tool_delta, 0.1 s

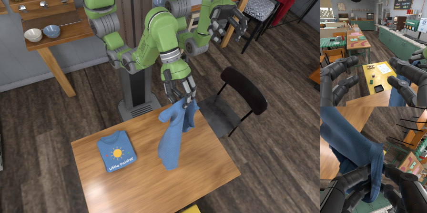R 115 525 326, 36 78 -51, 76 -56 -32, 0, tips 17 -5 148, 18 9 148, -18 8 148, -18 -7 148. L 264 403 524, 15 22 -96, -99 0 -15, 50, tips 19 33 147, 18 -33 147, -18 -33 147, -18 33 146. Base. Camera 1205, 6 86 50, 100 -6 0

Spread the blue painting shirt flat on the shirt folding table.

R502497509507499485500t501530481i500457470m500458470r500540471 L500500500500500500501t500500500i500500500m500500500r500500500 B500500500
